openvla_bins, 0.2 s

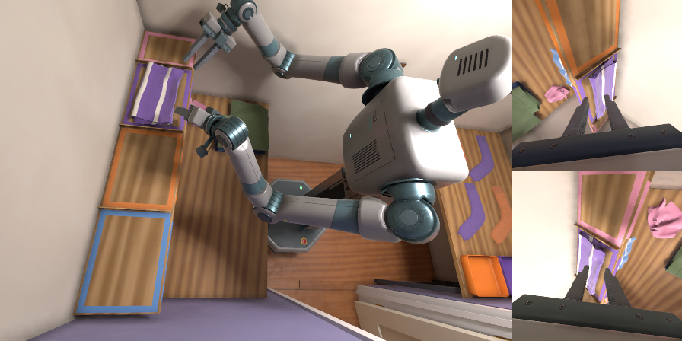R -236 -397 894, -76 54 36, 58 29 77, 37. L -239 -191 819, -68 -35 64, -58 -29 -77, 37. Base. Camera 1202, 17 -34 -92

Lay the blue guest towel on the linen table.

129 130 128 125 127 128 74 129 129 128 129 129 131 75 128 128 128
